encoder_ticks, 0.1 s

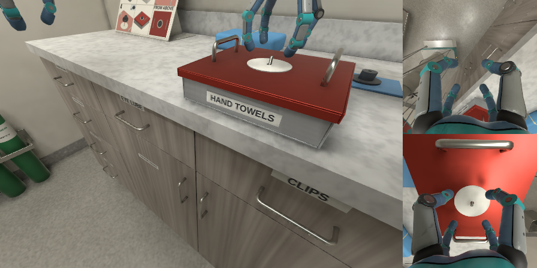R joints 84 40 -69 87 -90 93 145, 497 -129 100, 0 0 -100, -15 99 0, 77, tips 0 -46 123, 44 0 123, 0 44 123, -46 0 123. L joints 93 68 -83 103 -76 84 97, 459 269 139, 0 0 -100, 72 69 0, 60, tips 0 37 123, 37 0 123, 0 -37 123, -37 0 123. Torso joints 481. Base. Head 0 39. Camera 162 0 166, 78 0 -63, 0 -100 0
3002,2499,1268,3038,1022,3106,3697,77,0,-46,123,44,0,123,0,44,123,-46,0,123,3105,2818,1105,3223,1180,3006,3156,60,0,37,123,37,0,123,0,-37,123,-37,0,123,481,0,0,2048,2049,2491

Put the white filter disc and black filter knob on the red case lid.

3014,2518,1276,2990,1034,3121,3636,78,0,-46,123,45,0,123,0,45,123,-45,0,123,3104,2818,1105,3223,1179,3005,3156,60,0,37,123,36,0,123,0,-37,123,-37,0,123,481,0,0,2048,2049,2491
